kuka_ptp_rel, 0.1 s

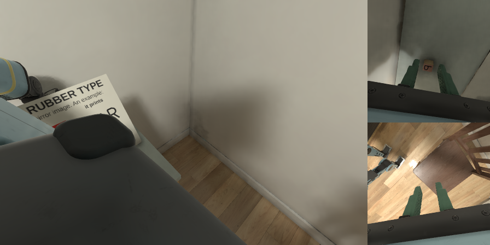R joints 78 70 -44 125 90 -108 -4, 379 -352 1032, 0 0 -100, 81 -58 0, 29. L joints 37 103 -81 64 143 -44 -63, 137 805 835, 0 3 -100, -5 -100 -3, 38. Torso joints 457. Base. Head 42 46. Camera 143 54 1374, 52 46 -72, 67 -74 0

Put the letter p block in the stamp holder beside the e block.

R: GRIP(28.5)
L: PTP_REL {A1 0.03, A2 -0.38, A3 -0.14, A4 -0.35, A5 0.09, A6 0.09, A7 -0.13}
L: GRIP(27.9)
